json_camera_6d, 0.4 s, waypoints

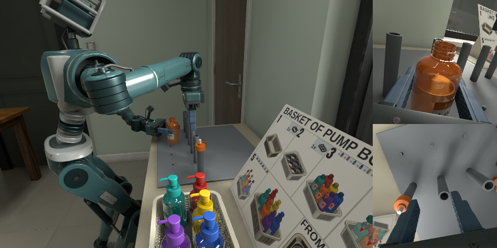R 19 1 739, 4 94 34, -10 -34 94, 46. L -56 23 966, 91 11 -40, -41 33 -85, 53. Base. Camera 1241, -4 -94 -34
{"right": {"position": [0.019, 0.001, 0.739], "rotation": [-0.994, 0.070, -0.084, -0.103, -0.338, 0.935], "gripper": 0.046}, "left": {"position": [-0.056, 0.023, 0.966], "rotation": [-0.037, -0.938, -0.344, -0.414, 0.327, -0.849], "gripper": 0.053}, "base": [0.000, 0.000, 0.000]}

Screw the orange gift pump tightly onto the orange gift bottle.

{"right": {"position": [0.039, 0.029, 0.686], "rotation": [-0.944, 0.145, -0.297, -0.328, -0.306, 0.894], "gripper": 0.046}, "left": {"position": [-0.056, 0.023, 0.966], "rotation": [-0.042, -0.940, -0.339, -0.417, 0.325, -0.849], "gripper": 0.044}, "base": [0.000, 0.000, 0.000]}
